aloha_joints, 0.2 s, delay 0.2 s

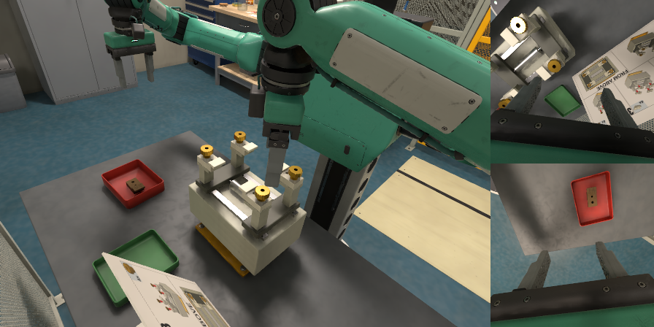R joints 102 79 -76 116 -76 112 -48, 439 -436 329, 0 0 -100, 100 -4 0, 68. L joints 108 29 -78 108 -68 104 -147, 476 75 372, 0 0 -100, 77 64 0, 89. Torso joints 592. Base. Camera 772 279 631, -59 -52 -61, -70 71 7
[1.881, 0.511, -1.366, 1.884, -1.194, 1.812, -2.569, 0.81, 1.774, 1.382, -1.318, 2.025, -1.328, 1.955, -0.838, 0.62, 0.592, 0.000, 0.000, 0.000]

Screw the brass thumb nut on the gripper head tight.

[1.881, 0.524, -1.364, 1.887, -1.192, 1.821, -2.578, 0.81, 1.774, 1.382, -1.318, 2.025, -1.329, 1.955, -0.838, 0.62, 0.592, 0.000, 0.000, 0.000]
